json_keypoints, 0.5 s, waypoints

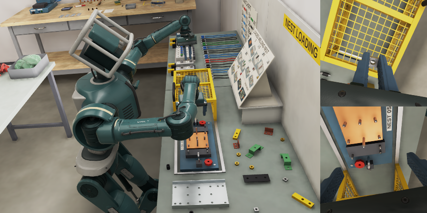R 378 119 166, -5 28 -96, -99 -16 0, 110. L 350 573 260, 4 -21 -98, -98 -20 0, 15. Base. Camera 457 -1114 986, -15 84 -52, 99 11 -11
{"right": {"points": [384.0, 85.5, 281.1, 442.0, 129.8, 165.8, 313.8, 108.6, 166.4]}, "left": {"points": [345.5, 598.2, 377.7, 332.7, 569.8, 260.5, 367.5, 577.0, 260.3]}, "base": [0.0, 0.0, 0.000]}

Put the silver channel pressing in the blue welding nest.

{"right": {"points": [377.6, 64.5, 275.4, 422.0, 123.2, 160.4, 323.1, 39.1, 152.8]}, "left": {"points": [345.5, 598.4, 377.7, 340.2, 571.5, 260.4, 359.8, 575.6, 260.3]}, "base": [0.1, 0.2, 0.000]}
